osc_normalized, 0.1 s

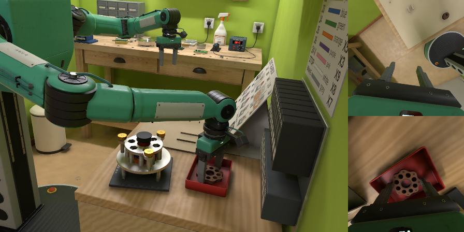R 748 -164 19, 0 0 -100, -45 -89 0, 80. L 470 429 184, 0 0 -100, -70 -71 0, 60. Camera 766 -878 503, -17 90 -41, 98 21 6

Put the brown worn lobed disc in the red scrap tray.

[0.000, 0.002, 0.000, -0.001, 0.001, 0.007, -0.70, 0.000, 0.000, 0.000, 0.000, 0.000, 0.000, -0.10]
